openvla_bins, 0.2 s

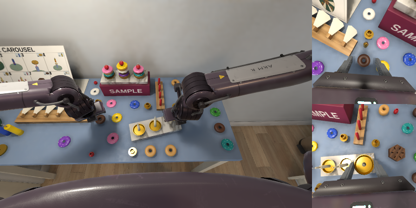R 74 49 601, -11 17 98, 97 -21 14, 57. L -290 47 646, -17 19 97, 91 -35 23, 68. Base. Head -2 56. Camera 633, 0 -56 -83

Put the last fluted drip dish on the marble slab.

128 131 134 128 128 128 124 128 128 128 128 128 128 158 128 128 128 128 128
